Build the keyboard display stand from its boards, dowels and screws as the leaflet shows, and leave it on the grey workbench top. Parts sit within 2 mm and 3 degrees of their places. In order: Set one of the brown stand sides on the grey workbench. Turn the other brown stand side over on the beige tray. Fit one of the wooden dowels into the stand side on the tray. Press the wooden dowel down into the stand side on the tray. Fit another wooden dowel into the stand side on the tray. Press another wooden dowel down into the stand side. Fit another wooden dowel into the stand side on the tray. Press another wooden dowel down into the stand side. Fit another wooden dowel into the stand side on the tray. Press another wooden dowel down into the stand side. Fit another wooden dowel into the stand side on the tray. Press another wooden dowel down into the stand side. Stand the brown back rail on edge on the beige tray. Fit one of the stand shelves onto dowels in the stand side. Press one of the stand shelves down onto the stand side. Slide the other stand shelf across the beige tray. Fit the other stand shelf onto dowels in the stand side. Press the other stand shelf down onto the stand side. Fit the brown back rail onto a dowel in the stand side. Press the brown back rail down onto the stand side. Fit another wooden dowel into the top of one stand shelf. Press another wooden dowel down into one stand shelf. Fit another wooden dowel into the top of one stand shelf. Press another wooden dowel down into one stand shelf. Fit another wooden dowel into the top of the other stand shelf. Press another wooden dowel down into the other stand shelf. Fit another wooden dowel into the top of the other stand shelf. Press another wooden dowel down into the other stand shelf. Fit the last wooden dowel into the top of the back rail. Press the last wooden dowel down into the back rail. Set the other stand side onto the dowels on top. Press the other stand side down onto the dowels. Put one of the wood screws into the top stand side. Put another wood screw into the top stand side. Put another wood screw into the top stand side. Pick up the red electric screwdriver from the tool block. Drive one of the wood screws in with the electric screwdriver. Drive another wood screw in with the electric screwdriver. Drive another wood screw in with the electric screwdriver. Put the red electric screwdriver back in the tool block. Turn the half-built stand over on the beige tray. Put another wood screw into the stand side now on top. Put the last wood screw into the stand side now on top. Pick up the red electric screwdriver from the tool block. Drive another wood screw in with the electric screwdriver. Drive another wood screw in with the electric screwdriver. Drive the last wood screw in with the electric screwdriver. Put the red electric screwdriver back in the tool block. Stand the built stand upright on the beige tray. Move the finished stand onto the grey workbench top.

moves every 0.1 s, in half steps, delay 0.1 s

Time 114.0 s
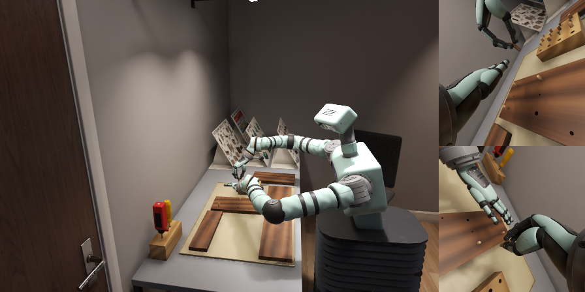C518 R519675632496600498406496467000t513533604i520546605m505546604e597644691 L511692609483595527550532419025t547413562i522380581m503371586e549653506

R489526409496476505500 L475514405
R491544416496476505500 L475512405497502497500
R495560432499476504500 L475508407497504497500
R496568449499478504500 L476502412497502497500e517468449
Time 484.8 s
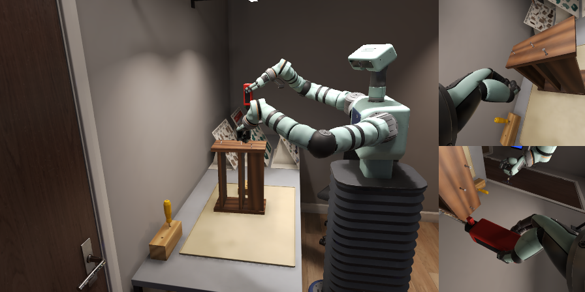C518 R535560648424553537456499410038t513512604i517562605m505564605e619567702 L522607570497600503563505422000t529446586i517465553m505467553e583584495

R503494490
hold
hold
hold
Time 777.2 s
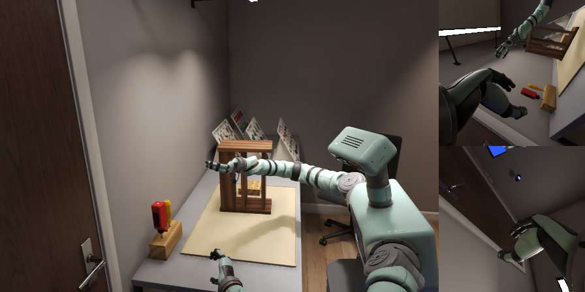C518 R490608518406470487519485403039t513514605i518565605m504568605e587641586 L491664445449552568483572433044t513490604i518433605m503432605e554638346

R549502510518470501500t500501500i500499500m500497500 L497522516498530520500t500496500i500505500m500505500
R547502509519470499500t500502500i500499500m500499500 L500518515498530520500t500496500m500504500
R545500509520470497500t500508499i500495500m500497500 L500516515496528520500t500496500i500504500m500504500
R543496508520472495500t500501500i500498500m500497500 L499512512496528520500t500499500i500501500m500501500
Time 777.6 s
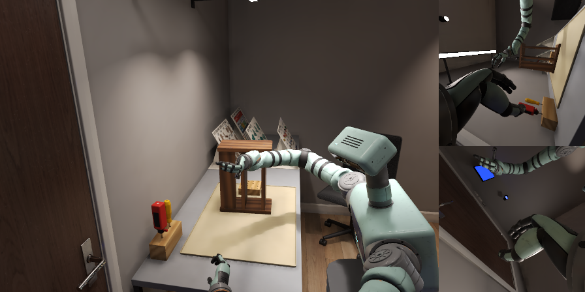C518 R501610519411474462540498409035t513517605i518563605m504566605e596629590 L491669449458546578457566438034t513485604i518438605m503438605e547641352

R540496505522474496500t500505499i500497500 L499510510496530522500t500495499i500505499m500502499
R538494505522474496500t500498500i500500501 L502506509496530522500t500499500i500501500m500501500
R536492504522474496500t500502500i500498500 L502504507496528520500t500496500i500504500m500502500
R534490504524474497500t500498500i500499500m500498500 L501500504496528520500t501489498i500507498m500504499
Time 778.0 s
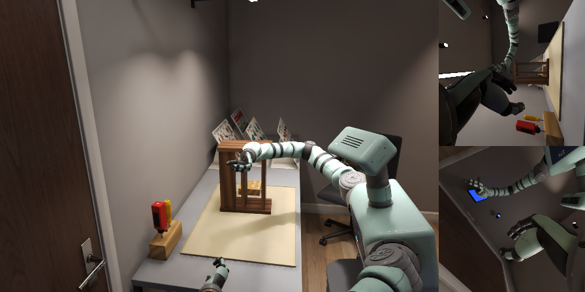C518 R509610519419483444556509417030t513519604i518561606m504563605e599623590 L491671451468542585437557448030t513482604i518441605m503439605e543642357

R532488503526476497500 L501500502496530522500t499500500i500499500m500500501
R529486502526476495500i500501500m500498500 L501498502494530521500m500499500
R527486500526478495500 L501494502494530521500t499506501
R526486497528478498500 L504492501494528521500m500499500
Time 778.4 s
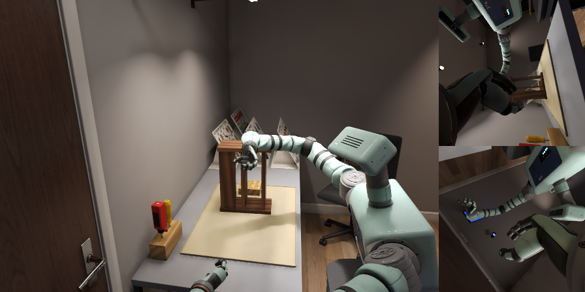C518 R517609519432500426572524434030t513518604i518561605m504561605e597616588 L491671452483541590416542465028t512481604i518440605m503440605e536642367

R526484497528480498500 L504492499494528521500i500499500
R524480497528482498500 L503488497494530521500
R520480495530480498500 L503486497492530521500
R519478493529482500500 L503486497492528521500
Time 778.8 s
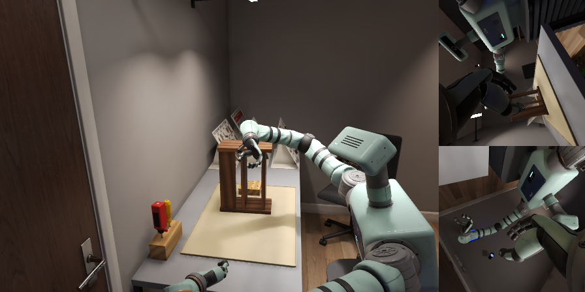C518 R522607518445519419581535453030t513518604i518561605m504561605e593611584 L492669451497544590405526484030t512482604i518440605m503439605e532640374

R515476490529482502500 L506484495492528521500
R513474489530484503500 L506480493492528521500
R513472489530484503500 L504480493492528521500
R512470489530484503500 L505478491491528522500
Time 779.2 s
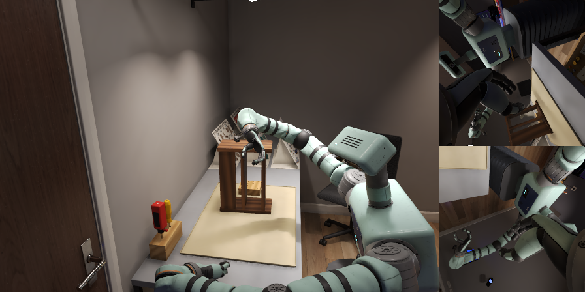C518 R525603517454534418585544470030t513518604i518561605m504561605e589606580 L492667450507549587401512502030t512482604i518439605m503439605e530636380

R508472488530488504500 L507480492492528521500
R505480491517492505500 L506486495494516513500
R504492495506498502500
hold
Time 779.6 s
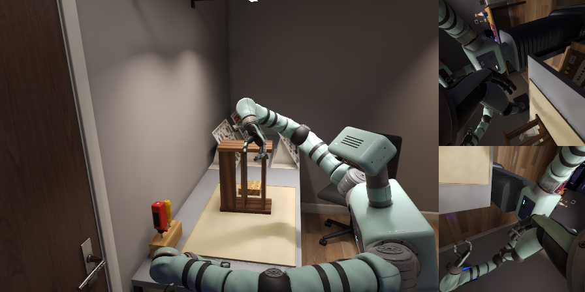C518 R526599515459547422585550485030t513518604i518561605m504561605e584598573 L493664448514554583401500517030t512482604i518439605m503439605e528630385

hold
hold
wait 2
R502498499 L505498497500502500500
hold
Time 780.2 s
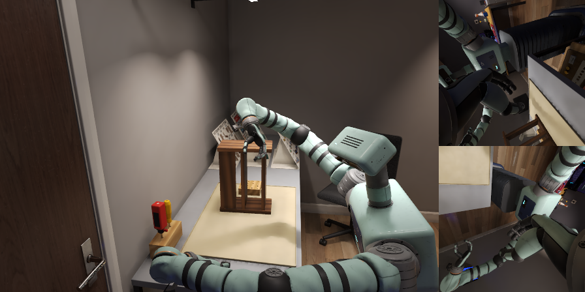C518 R526599515459547422585550485030t513518604i518561605m504561605e584598573 L493664448514554583401500517030t512482604i518439605m503439605e528630385

hold
hold
B500498500
B500493500
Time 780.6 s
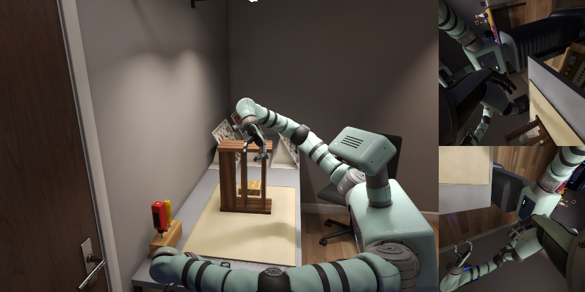C518 R526599515459547422585550485030t513518604i518561605m504561605e584598573 L493664448515554583402500518030t512482604i518439605m503439605e528630386

B500486500
R505498506 B500478500
B500470500
B501463500
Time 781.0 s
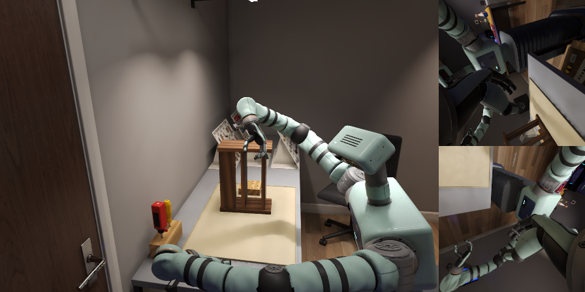C518 R527599521459547422585550485030t513518604i518561605m504561605e586598582 L494664455515554583402500518030t512482604i518439605m503439605e530630395

B501456500
B500450499
B500446499
B501441500
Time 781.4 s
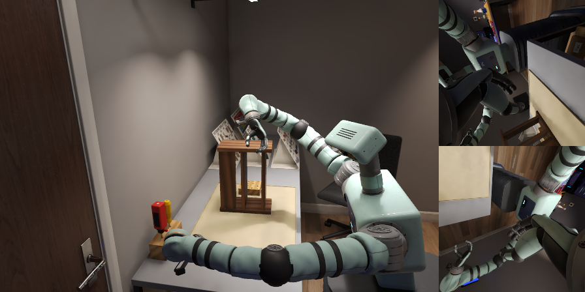C518 R531599542459547422585550485030t513518604i518561605m504561605e591598603 L498664476515554583402500518030t512482604i518439605m503439605e534630416

B501437500
B500434499
B500432499
B501431500
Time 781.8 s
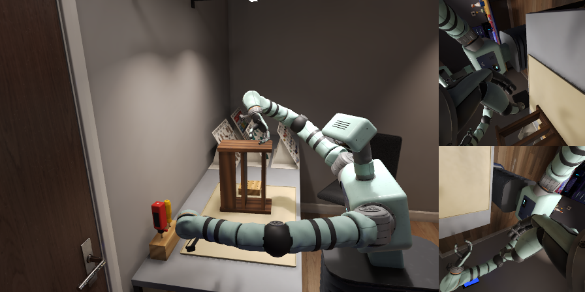C518 R537599570459547422585550485030t513518604i518561605m504561605e596598632 L504664504515554583402500518030t512482604i518439605m503439605e540630445

B501431500
B501431499
B501432499
B500435499
